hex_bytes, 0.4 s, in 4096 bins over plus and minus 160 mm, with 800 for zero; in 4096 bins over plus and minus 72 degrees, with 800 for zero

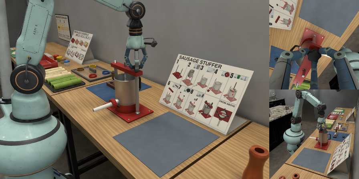R 1 301 971, 0 100 0, -85 0 -53, 32, tips 0 -24 146, 21 12 146, -21 12 145. Base. Camera 566, -1 40 92, 100 3 0

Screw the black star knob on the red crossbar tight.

80B8047E9802801808C4280074D8408E986E866737878857800800800
